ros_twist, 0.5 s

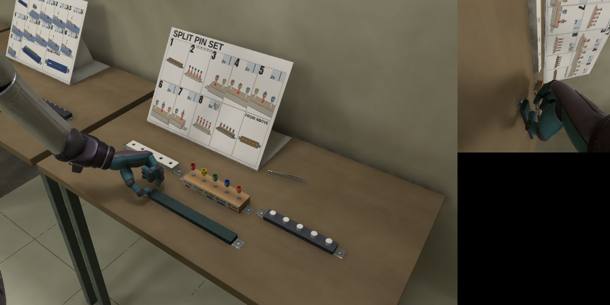R 515 262 23, 20 -74 -64, 97 26 0, 7, tips 18 31 107, 18 64 108, 7 43 74, -10 40 66, -22 39 59. Base. Camera 181 -442 725, 50 62 -61, 78 -63 0

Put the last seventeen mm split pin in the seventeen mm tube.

twist: {linear: {x: -0.001, y: 0.001, z: -0.005}, angular: {x: 0.00, y: 0.00, z: 0.00}}
gripper: {position: 0.007}
thumb: {thumb_x: 0.000, thumb_y: 0.000, thumb_z: 0.000}
index: {index_x: 0.000, index_y: 0.000, index_z: 0.000}
middle: {middle_x: 0.000, middle_y: 0.000, middle_z: 0.000}
ring: {ring_x: 0.000, ring_y: 0.000, ring_z: 0.000}
little: {little_x: 0.000, little_y: 0.000, little_z: 0.000}
cmd_vel: {linear: {x: 0.000, y: 0.000}, angular: {z: 0.000}}
